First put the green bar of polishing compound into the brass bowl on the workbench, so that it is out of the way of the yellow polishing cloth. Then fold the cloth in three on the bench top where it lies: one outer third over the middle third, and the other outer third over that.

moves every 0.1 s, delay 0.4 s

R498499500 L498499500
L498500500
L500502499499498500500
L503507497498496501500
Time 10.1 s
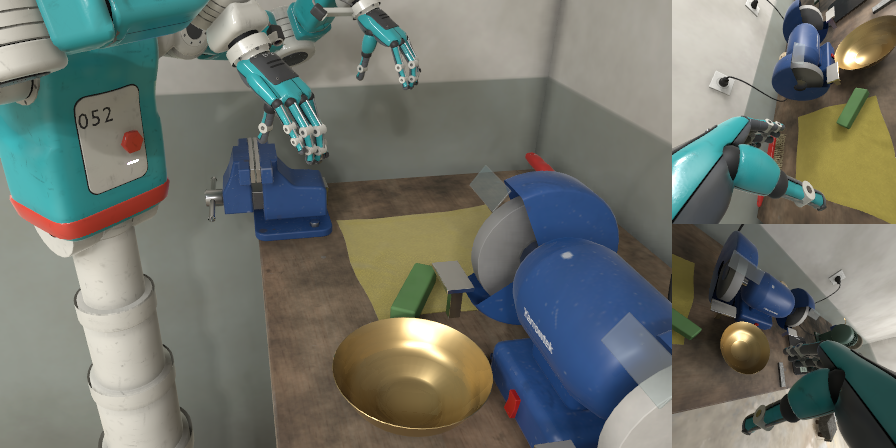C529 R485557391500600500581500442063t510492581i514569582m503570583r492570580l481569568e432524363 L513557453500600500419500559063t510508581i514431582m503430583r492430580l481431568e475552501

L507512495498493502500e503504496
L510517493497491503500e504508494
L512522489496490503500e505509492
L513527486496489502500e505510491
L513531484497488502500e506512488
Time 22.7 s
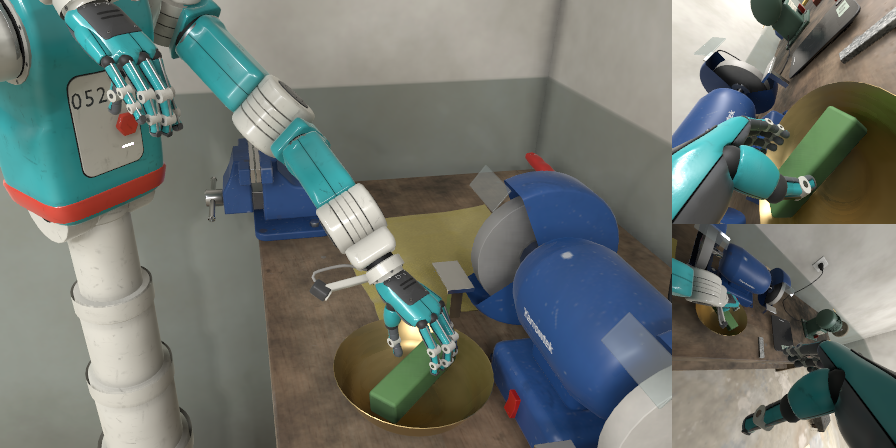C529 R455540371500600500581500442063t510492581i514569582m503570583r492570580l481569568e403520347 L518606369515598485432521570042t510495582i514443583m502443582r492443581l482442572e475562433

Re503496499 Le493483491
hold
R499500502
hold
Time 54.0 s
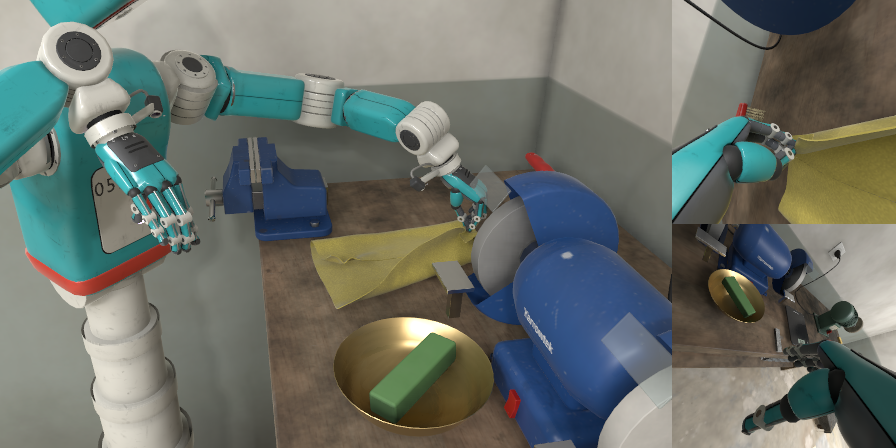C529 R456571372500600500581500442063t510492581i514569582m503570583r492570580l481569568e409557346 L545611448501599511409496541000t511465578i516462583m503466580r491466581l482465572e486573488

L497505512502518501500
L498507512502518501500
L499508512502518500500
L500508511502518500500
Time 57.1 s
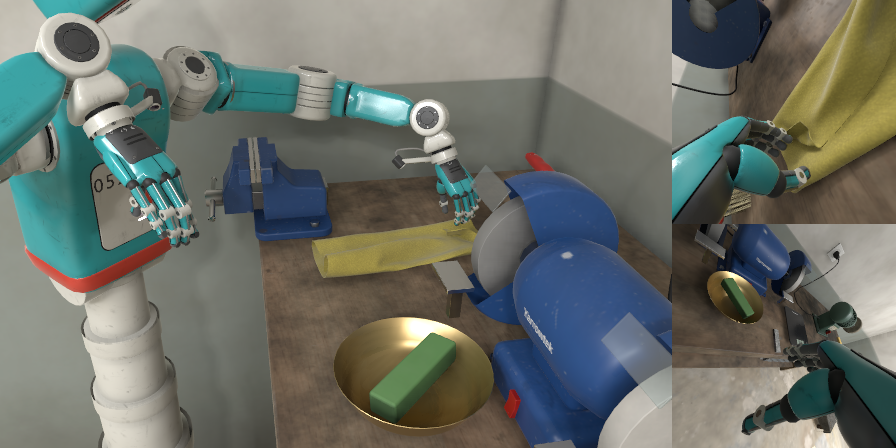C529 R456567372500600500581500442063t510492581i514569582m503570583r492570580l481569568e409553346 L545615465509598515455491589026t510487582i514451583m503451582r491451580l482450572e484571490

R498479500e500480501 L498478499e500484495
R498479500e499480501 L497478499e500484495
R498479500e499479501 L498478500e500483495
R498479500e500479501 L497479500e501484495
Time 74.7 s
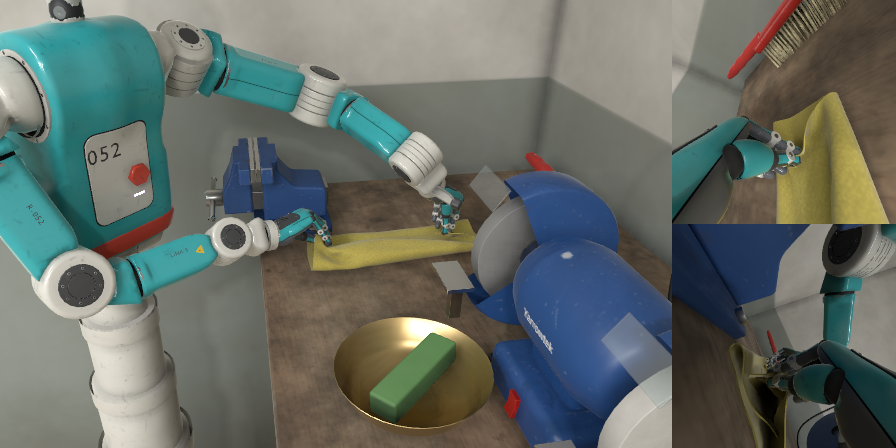C529 R491618448570568523548432556000t510528583i516533583m505533584r492529581l483530572e417602396 L542620458500600500426500433000t509472583i515469582m503469584r492472580l483470572e488571479

R496495501504500500500e502499497 L505491508500503500500
R496496501503500501500 L507492510500504500500
R497496501503500501500 L508493511500506500500
R497497501503499501500 L507494510500507500500
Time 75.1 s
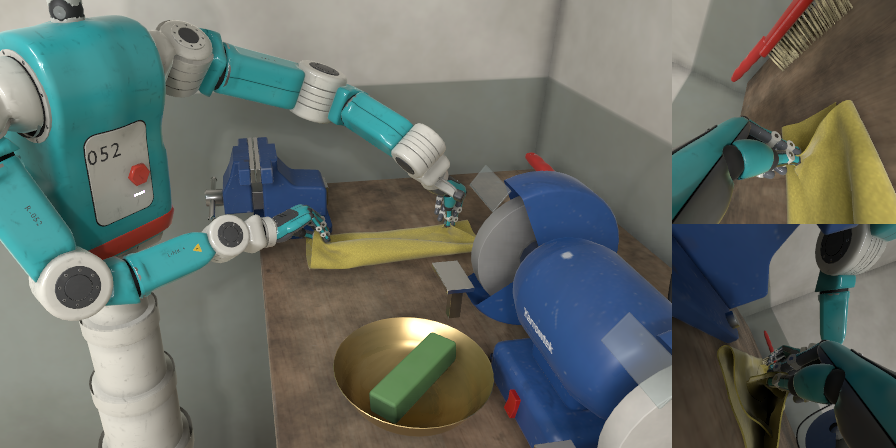C529 R491616448570567526549429551000t510528583i516533583m505533584r492529581l483530572e416603396 L543617460500600500425500434000t509472583i515469582m503469584r492472580l483470572e488569481

R497498501503499501500 L505497510500506499500
R497499501502500501500 L503499509500505499500
R497500501502500501500e503498499 L502501507500505500500
R498500501502500501500e504498499 L501502506500505500500
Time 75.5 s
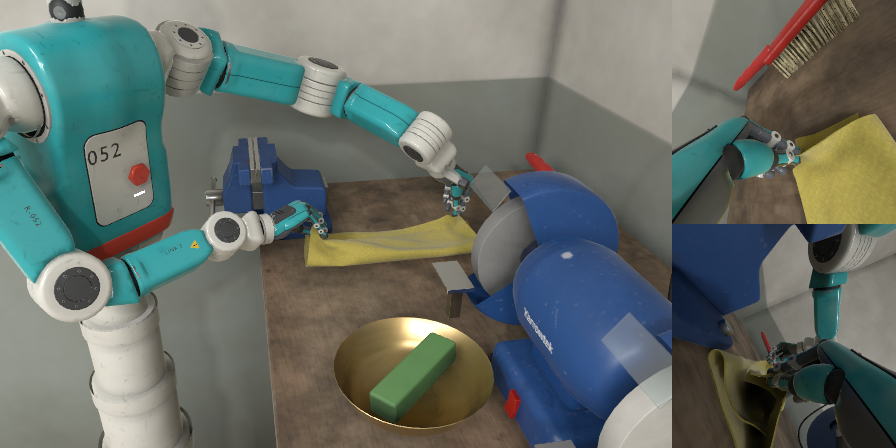C529 R490615448569567529549428548000t510528583i516533583m505533584r492529581l483530572e416603395 L547614464500600500420500440000t509472583i515469582m503469584r492472580l483470572e488567482

R498501500e503499500 L500503504500504500500
R498501500501500500500e501500501 L499502503
R498501500e501499501 L498501502500501500500
Re502499501
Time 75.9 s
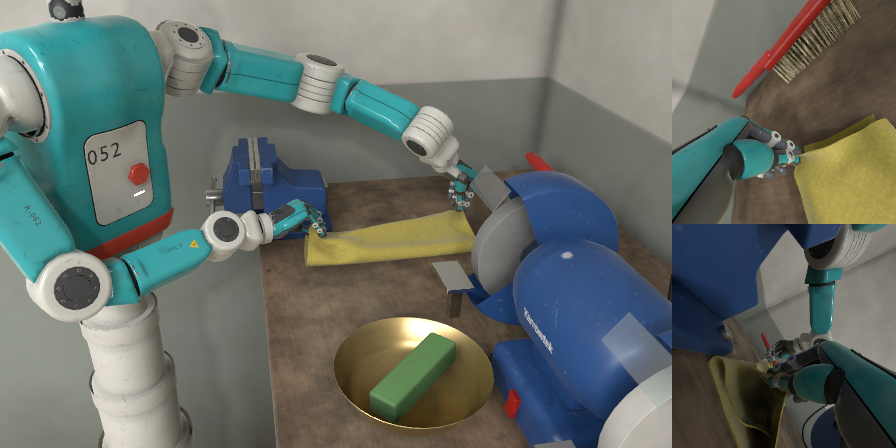C529 R489615449567567531551427546000t510528583i516533583m505533584r492529581l483530572e416602394 L549615468500600500416500446000t509472583i515469582m503469584r492472580l483470572e487567484

L498499500
R498499500
hold
hold
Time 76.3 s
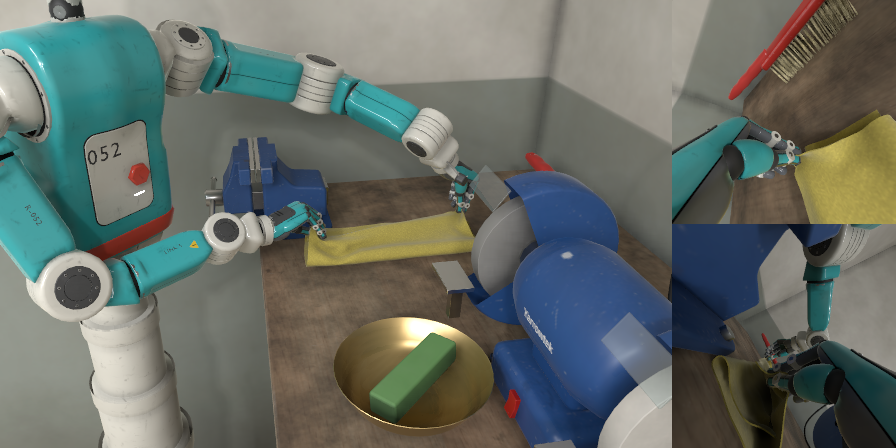C529 R489615449567567532551427546000t510528583i516533583m505533584r492529581l483530572e416602394 L549616469500600500415500448000t509472583i515469582m503469584r492472580l483470572e487567484

hold
R498499499 L498498499
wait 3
R498501500 L498501500
R497503501 L498503500
R497505501500500501500 L498505501
R498507500499500502500e504499500 L498506501
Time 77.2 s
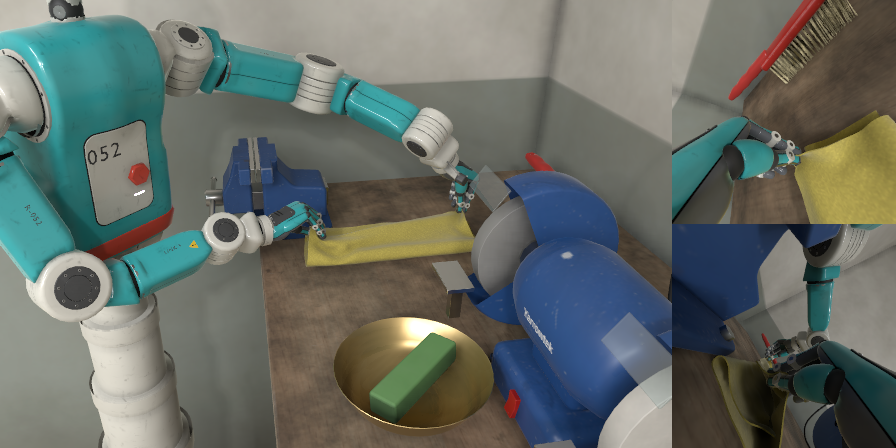C529 R489615449567567532551427546000t510528583i516533583m505533584r492529581l483530572e416602394 L549616468500600500415500448000t509472583i515469582m503469584r492472580l483470572e487567484

R498507500499500502500e505498499 L499506501
R498505501499500502500t502523490l499502500e505498499 L499505500t504474488
Rt501517493i497492497m498495497r500502500e504498499 L499503500t503481492i498508496m500505496r500497500l499497500
Rt500507497i498497498m499498498r500505500l499504500 L499500501t502490497i499503499m500500498r500495500l499496500
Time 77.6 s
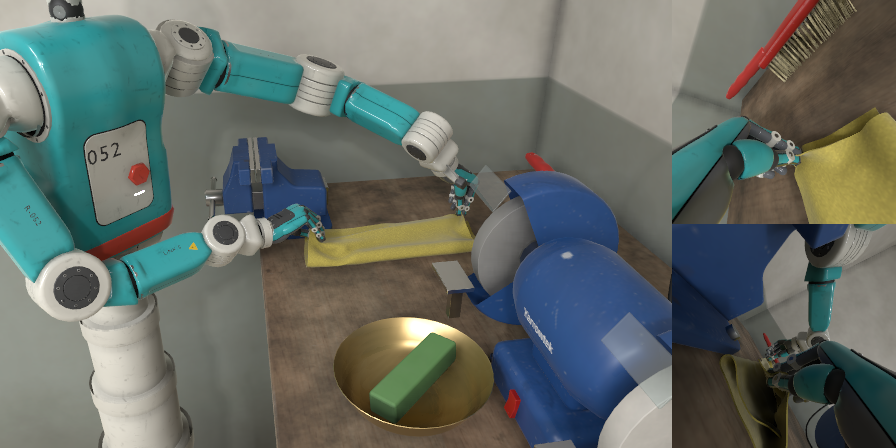C529 R489618449566568532552428546000t510528583i516533583m505533584r492529581l483530572e416603395 L549618469500600500415500448000t509472583i515469582m503469584r492472580l483470572e487568483

R497498500t500492499i499508500m499510500r500513500l499513500 L500498502t501508499i500490501m500490499r500487501l499489500
Rt501497499i500505500m500503499r500508501l499506500e503498497 L501497502t501502499i499496500m500496499r500494500l501497500
R495498500t502488498i500512499m500511498r500510500l499512499 L501497502t501512498i499489499m500488499r500491500l500488500
R494498499t500495500i500505499m500503499r500503499l500504499 L501495502t501504499i499494499m500497499r500498500l500496500
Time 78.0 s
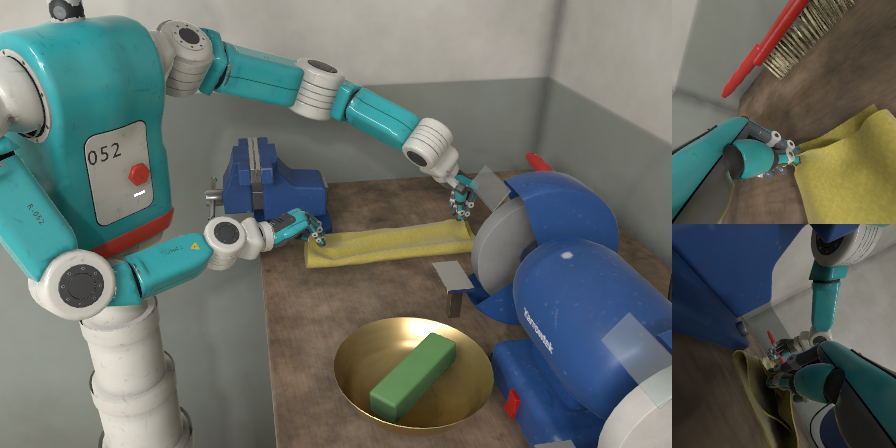C529 R489619450565569531553429547000t509528583i514534583m503534584r492530581l483530572e417602394 L550620469500600500414500448000t509472583i515468582m503468584r492470580l482468572e487569482

R490498499t500492500i500506500m500507500r500506499l500506500 L501492502t500508500i500489499m500492500r500493500l499491500
R486499498t500494500i500505500m500505500r500507500l500508500 L500488503i500493500m500496500r500494500
R482498496499499499500t500495500r500506500l500507500 L499482502500502500500t500506500i500494500m500494500r500493500l500494500
R480494493497498498500t500496500i500504500m500504500r500504500l500506500 L497477501500505500500t500505500i500496500m500496500r500494500l500495500
